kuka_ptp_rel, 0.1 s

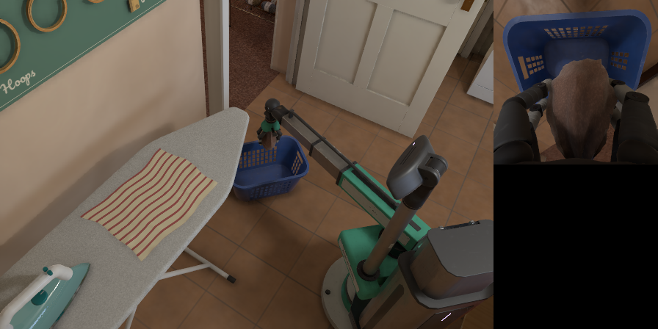R joints -26 163 191 0 -90 -68, 804 360 393, 0 0 -100, -5 100 0, 71, tips 18 -41 148, 18 47 149, -18 39 149, -18 -54 150. Torso joints 310. Camera -599 818 2054, 60 -15 -79, -20 -98 3

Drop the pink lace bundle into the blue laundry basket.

GRIP(56.4)
SET_torso({t1 -2.1})
